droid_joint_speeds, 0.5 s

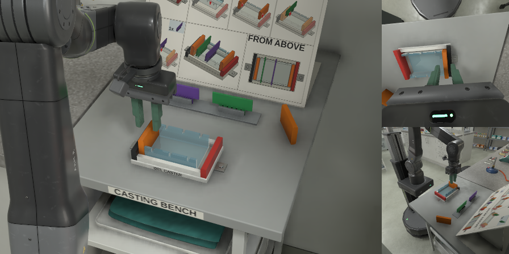R joints -7 24 92 0 64 15, 494 -15 77, 0 0 -100, 14 99 0, 26. Torso joints 402. Camera -337 -301 815, 74 18 -65, 22 -98 -1

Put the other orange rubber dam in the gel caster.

[0.27, 0.08, -0.22, 0.00, 0.14, -0.50, 0.71, 0.000]
